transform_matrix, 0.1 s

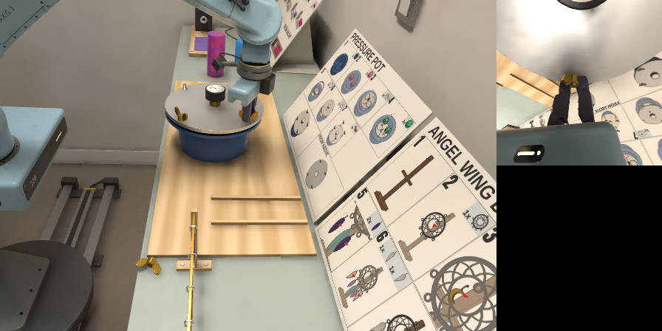R 661 -11 138, 1 0 -100, 48 88 0, 13. Base. Camera 565 -737 549, 11 79 -60, 99 -8 8
matrix: -0.878 0.478 0.006 0.661 0.478 0.878 0.000 -0.011 -0.005 0.003 -1.000 0.138; gripper: 0.013
base: 0.000 0.000 0.000

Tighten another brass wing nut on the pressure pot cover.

matrix: -0.787 0.616 -0.003 0.660 0.616 0.787 -0.001 -0.011 0.002 -0.002 -1.000 0.139; gripper: 0.000
